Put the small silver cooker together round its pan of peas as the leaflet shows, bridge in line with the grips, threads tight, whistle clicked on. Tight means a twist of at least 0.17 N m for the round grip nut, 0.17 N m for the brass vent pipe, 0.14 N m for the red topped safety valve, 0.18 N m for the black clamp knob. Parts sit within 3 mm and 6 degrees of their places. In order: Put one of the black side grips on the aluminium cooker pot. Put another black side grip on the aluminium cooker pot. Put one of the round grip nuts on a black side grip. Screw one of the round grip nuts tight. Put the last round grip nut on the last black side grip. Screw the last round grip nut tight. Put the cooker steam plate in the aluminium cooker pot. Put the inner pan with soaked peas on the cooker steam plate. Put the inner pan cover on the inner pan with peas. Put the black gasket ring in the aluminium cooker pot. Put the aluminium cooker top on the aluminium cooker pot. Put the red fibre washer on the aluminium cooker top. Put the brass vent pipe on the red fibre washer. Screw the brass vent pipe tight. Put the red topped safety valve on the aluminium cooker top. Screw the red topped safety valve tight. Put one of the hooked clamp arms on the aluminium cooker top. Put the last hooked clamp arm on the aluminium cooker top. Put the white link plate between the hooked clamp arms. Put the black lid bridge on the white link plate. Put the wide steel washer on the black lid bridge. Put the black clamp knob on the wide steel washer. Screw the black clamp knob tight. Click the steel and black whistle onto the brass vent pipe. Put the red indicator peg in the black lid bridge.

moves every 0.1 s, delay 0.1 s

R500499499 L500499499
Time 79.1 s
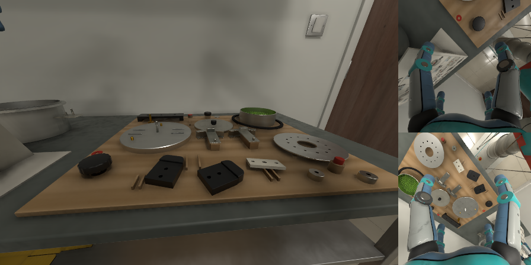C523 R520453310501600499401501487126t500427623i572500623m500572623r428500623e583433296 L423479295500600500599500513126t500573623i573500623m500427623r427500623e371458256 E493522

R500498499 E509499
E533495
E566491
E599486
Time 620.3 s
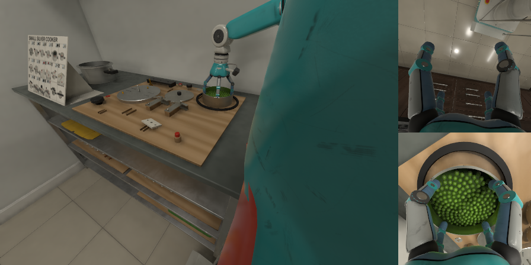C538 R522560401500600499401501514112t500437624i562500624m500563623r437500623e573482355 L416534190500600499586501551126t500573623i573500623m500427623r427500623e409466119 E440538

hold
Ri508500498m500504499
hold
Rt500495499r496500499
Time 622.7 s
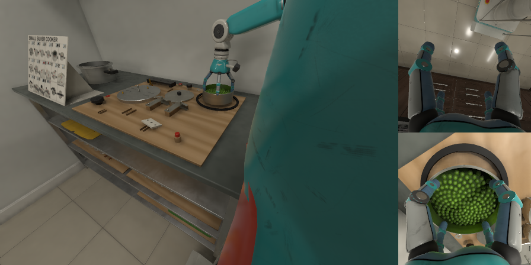C538 R522557401500600499401501514113t500437623i563500624m500563624r437500624e574480355 L416534190500600499586501551126t500573623i573500623m500427623r427500623e409466119 E440538

Ri523500490m500519493r482500494
hold
Ri524500489m500520492r481500493
hold
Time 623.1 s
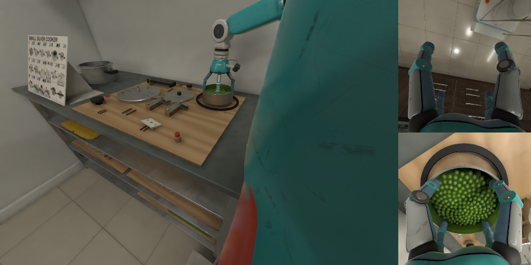C538 R522557401500600499401500514113t500437623i563500624m500563624r437500624e574480355 L416534190500600499586501551126t500573623i573500623m500427623r427500623e409466119 E440538

Ri525500489m500521492r480500492
Rr479500492
Ri526500489m500522492
Ri527500488m500523491r478500491
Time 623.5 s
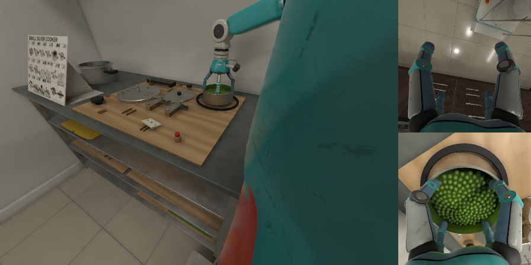C538 R522557401500600499401500514113t500437623i563500624m500563624r437500624e574480355 L416534190500600499586501551126t500573623i573500623m500427623r427500623e409466119 E440538

hold
Rm500524490r477500491
Ri528500487r477500490
Rm500525489r476500490
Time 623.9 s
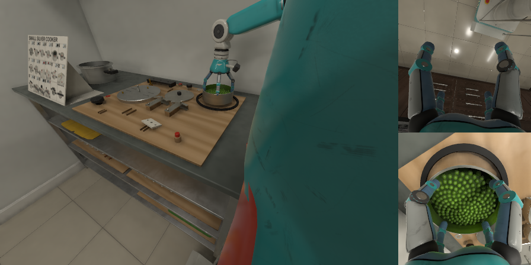C538 R522557401500600499401500514113t500437623i563500624m500563624r437500624e574480355 L416534190500600499586501551126t500573623i573500623m500427623r427500623e409466119 E440538

Ri529500486r476500489
Rm500526488r475500489
Ri530500486
Rm500527487r474500488
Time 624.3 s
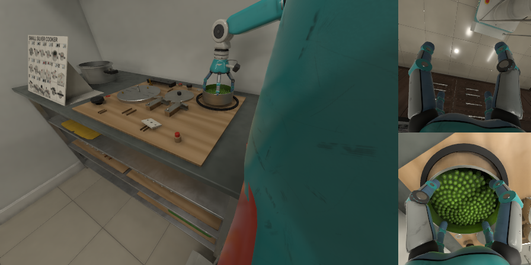C538 R522557401500600499401500514113t500437623i563500624m500563624r437500624e574480355 L416534190500600499586501551126t500573623i573500623m500427623r427500623e409466119 E440538

Ri531500485
Rm500528487r473500488
Ri532500484r472500487
Rm500529486
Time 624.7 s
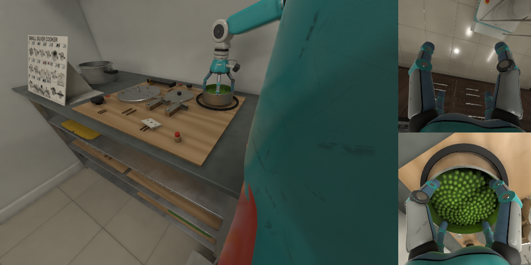C538 R522557401500600499401500514113t500437623i563500624m500563624r437500624e574480355 L416534190500600499586501551126t500573623i573500623m500427623r427500623e409466119 E440538

Rt500486495r471500486
Ri533500483m500530485
hold
Ri534500482m500531484r470500485
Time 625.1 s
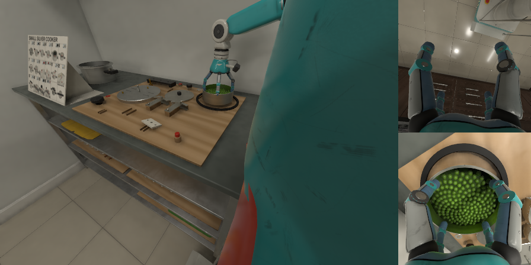C538 R522557401500600499401500514113t500437623i563500624m500563624r437500624e574480355 L416534190500600499586501551126t500573623i573500623m500427623r427500623e409466119 E440538

Rt500486496r469500485
Rm500532485
Ri535500481m500532484r468500484
Rm500533484
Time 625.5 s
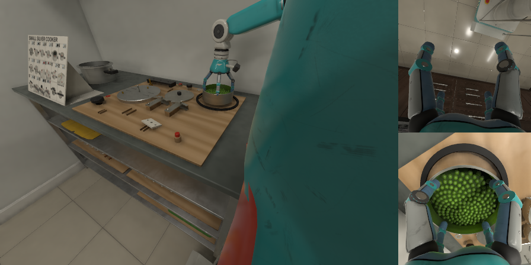C538 R522557401500600499401500514113t500437623i563500624m500563624r437500624e574480355 L416534190500600499586501551126t500573623i573500623m500427623r427500623e409466119 E440538

Ri536500480m500533483r467500483
Rm500534483
Rm500534483r466500483
Ri537500479m500535482r466500482
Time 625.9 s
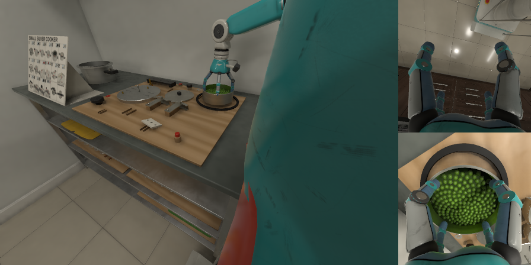C538 R522557401500600499401500514113t500437623i563500624m500563624r437500624e574480355 L416534190500600499586501551126t500573623i573500623m500427623r427500623e409466119 E440538

Rm500535481r465500482
Ri538500478r465500481
Rm500536480r464500481
hold
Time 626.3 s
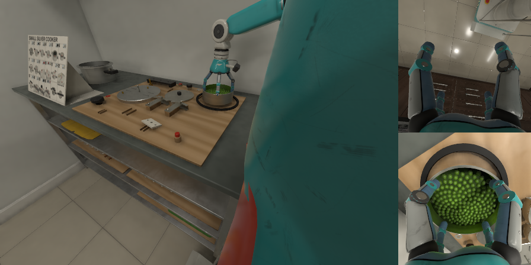C538 R522557401500600499401500514113t500437623i563500624m500563624r437500624e574480355 L416534190500600499586501551126t500573623i573500623m500427623r427500623e409466119 E440538

Ri539500477m500537479r463500480
hold
R501493499i540500476m500538478r463500479
R501487499i540500476r462500478
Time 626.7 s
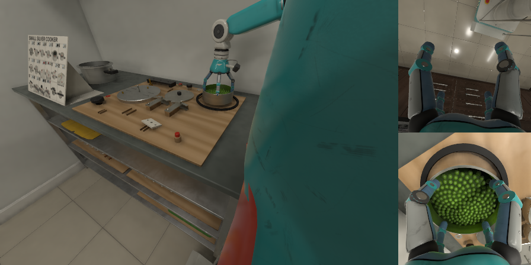C538 R522557401500600499401500514113t500437623i563500624m500563624r437500624e574480355 L416534190500600499586501551126t500573623i573500623m500427623r427500623e409466119 E440538

R501481500
R501475500t500486496i539500474m500539477r461500477
R500471499i536500475
R500470498i534500477r460500477
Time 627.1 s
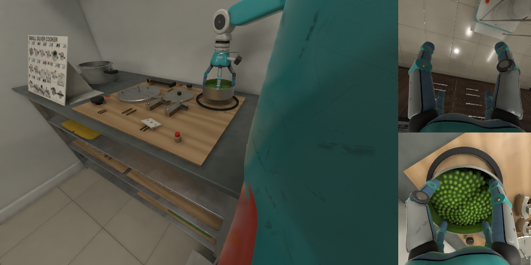C538 R522549401500600499401500514113t500437624i564500628m500563624r437500624e575476355 L416534190500600499586501551126t500573623i573500623m500427623r427500623e409466119 E440538

R501472495i531500478r460500476
R503473492i528500480r460500476
R503474489500501500500t500486495i525500481r460500475
R503475486t500491498i520500489m500524489r470500484
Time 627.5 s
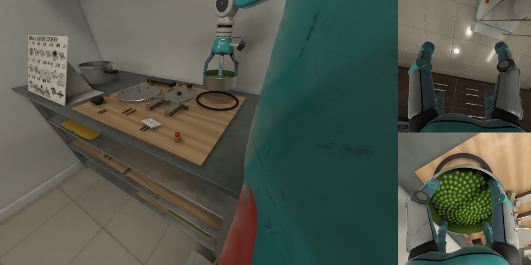C538 R522538399500600499401501514113t500437624i563500626m500563624r436500627e577467354 L416534190500600499586501551126t500573623i573500623m500427623r427500623e409466119 E440538

R504477483500501500500t500501500i504500500m500501499r495500496
R505479481t500505501i496500504m500491501r506500499
R504482482500501499500t500504500i498500502m500493501r503500498
R503488485499501499500t500496499i502500498m500504499r497500496
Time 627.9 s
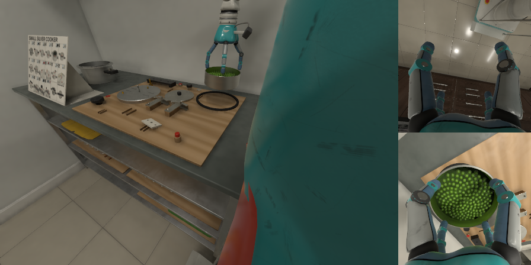C538 R524529392501600500401501516108t500440624i563500625m500560624r438500626e579453351 L416534190500600499586501551126t500573623i573500623m500427623r427500623e409466119 E440538

R502494491499501500500i504500498r494500497
hold
R501498499m500503499
hold
